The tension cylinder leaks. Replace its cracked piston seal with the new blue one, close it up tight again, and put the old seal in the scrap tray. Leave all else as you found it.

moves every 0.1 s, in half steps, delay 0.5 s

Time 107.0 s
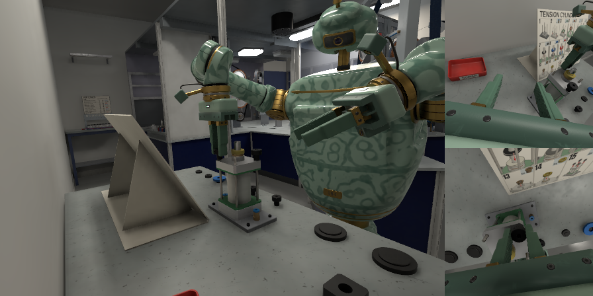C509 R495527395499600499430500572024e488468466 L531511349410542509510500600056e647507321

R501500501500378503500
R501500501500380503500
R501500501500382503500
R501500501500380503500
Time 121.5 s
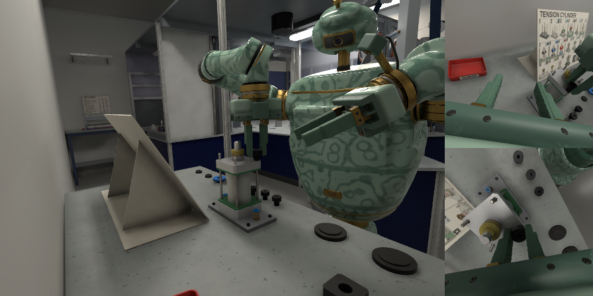C509 R518528390499600499598501519022e492467457 L531511349410542509510500600056e647508321

R501498501500380503500
R501498501500380503500
R501498501500380503500
R501498501498378504500
R501498501498380504500
R501498501498380504500
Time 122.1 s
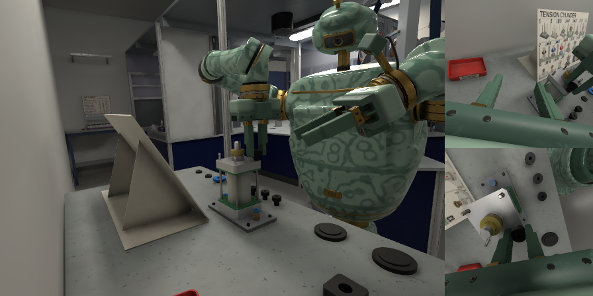C509 R517528390500600499587501549022e492467457 L531511349410542509510500600056e647508321

R501498501497378503500
R501498501499382501500
R501498501499380501500
R501498501499380501500
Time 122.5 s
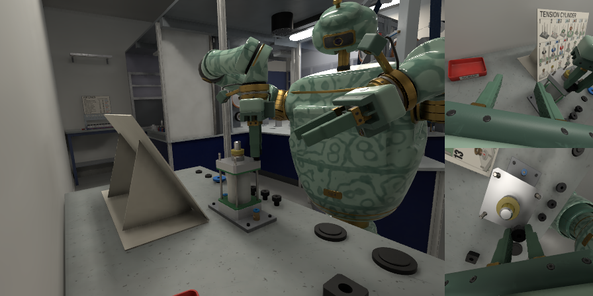C509 R517528390500600499508501600022e493466457 L531511349410542509510500600056e647508321

R501498501497378503500e503490506
R500498503497380503500
R500498503500380503500
R500498503500380503500
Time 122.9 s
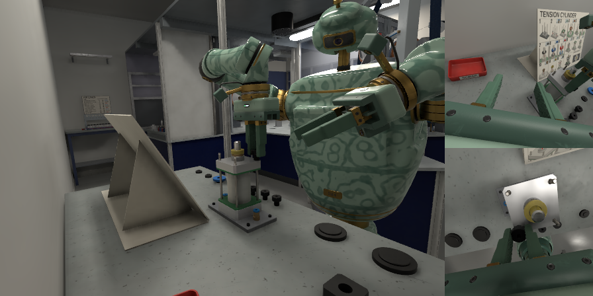C509 R517528390500600499430501571022e493465457 L531511349410542509510500600056e647508321

R500498503500380503500
R500498503500380503500
R500498503498380504500
R500498503498380504500
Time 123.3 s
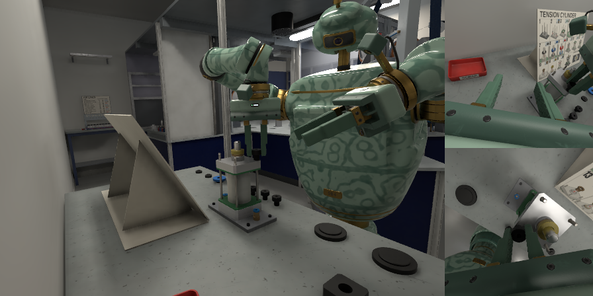C509 R518528390500600498400500503022e493464458 L531511349410542509510500600056e647507321

R500498503498380504500
R500498503498382504500
R500498503500380503500
R499498501499380501500
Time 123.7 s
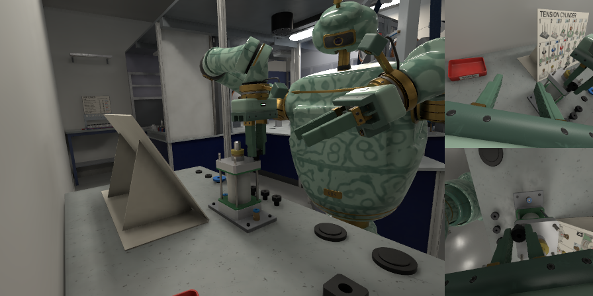C509 R518528390500600499433499426022e493464458 L531511349410542509510500600056e647508321

R499498501499380501500
R499498501500388503500
R500498500499428501500
R500498500499472501510
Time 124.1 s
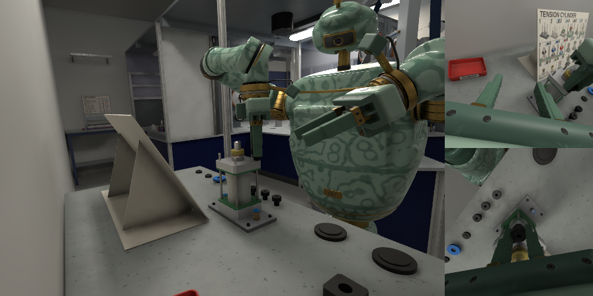C509 R518527390499600499524499403022e494464458 L531511349410542509510500600056e647508321

R500498500499494501509
R501500501499500501500
hold
R501498501500508500500
